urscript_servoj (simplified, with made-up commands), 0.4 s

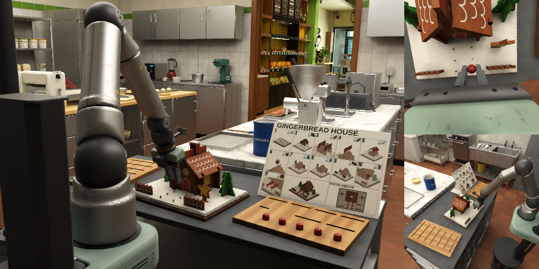R joints -44 31 -29 124 30 12 -1, 507 123 102, 34 -4 -94, -11 -99 0, 21. Torso joints 581. Base. Camera -562 -598 525, 85 49 -20, 50 -87 1
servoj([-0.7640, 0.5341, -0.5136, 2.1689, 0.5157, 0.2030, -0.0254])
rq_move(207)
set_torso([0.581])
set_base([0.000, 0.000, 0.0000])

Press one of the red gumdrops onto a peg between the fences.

servoj([-0.8780, 0.6359, -0.5005, 2.1241, 0.5566, 0.1730, 0.0810])
rq_move(255)
set_base([0.000, 0.000, 0.0002])
